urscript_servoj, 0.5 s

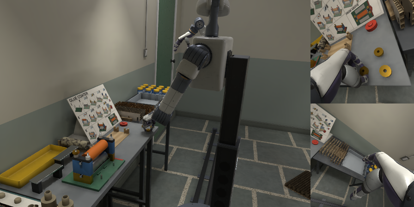R joints 2 70 52 131 87 -112 26, 340 -422 515, 0 0 -100, 100 0 0, 96, tips 15 -12 123, 21 106 124, 4 106 125, -13 107 122, -28 104 102. L joints 25 6 -76 86 -11 -94 100, 418 -27 16, 0 0 -100, -88 -47 0, 11, tips 15 -28 124, 15 -66 125, 6 -43 66, -10 -40 59, -21 -40 53. Torso joints 900. Base. Camera -241 1412 701, 37 -88 -30, -91 -40 4
servoj([0.0354, 1.2231, 0.9019, 2.2779, 1.5159, -1.9510, 0.4540]) # right
rq_move(0) # right
set_thumb([0.015, -0.012, 0.123]) # right
set_index([0.021, 0.106, 0.124]) # right
set_middle([0.004, 0.106, 0.125]) # right
set_ring([-0.013, 0.107, 0.122]) # right
set_little([-0.028, 0.104, 0.102]) # right
servoj([0.4325, 0.1028, -1.3230, 1.5045, -0.1898, -1.6433, 1.7521]) # left
rq_move(225) # left
set_thumb([0.015, -0.028, 0.124]) # left
set_index([0.015, -0.066, 0.125]) # left
set_middle([0.006, -0.043, 0.066]) # left
set_ring([-0.010, -0.040, 0.059]) # left
set_little([-0.021, -0.040, 0.053]) # left
set_torso([0.900])
set_base([0.000, 0.000, 0.0000])

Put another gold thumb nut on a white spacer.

servoj([0.4369, 0.1034, -1.3090, 1.5473, -0.1870, -1.6906, 1.7401]) # left
rq_move(255) # left
set_thumb([0.016, -0.042, 0.120]) # left
set_index([0.017, -0.053, 0.121]) # left
set_middle([0.006, -0.045, 0.063]) # left
set_ring([-0.010, -0.041, 0.056]) # left
set_little([-0.021, -0.041, 0.052]) # left
set_base([0.000, 0.000, -0.0002])
